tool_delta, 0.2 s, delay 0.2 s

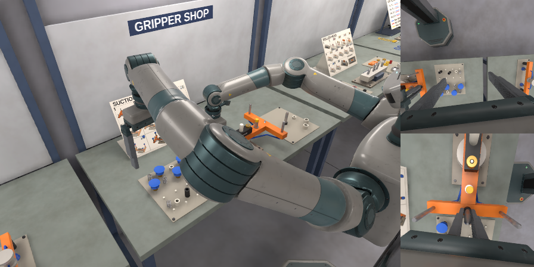R 44 767 944, 0 100 0, 56 0 -83, 22. L -141 512 605, 0 100 0, -73 0 -69, 128. Base. Camera 887, -1 59 81, 100 2 0

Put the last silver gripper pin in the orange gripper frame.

R500501468500500499516 L502500499500500500500 B500500500
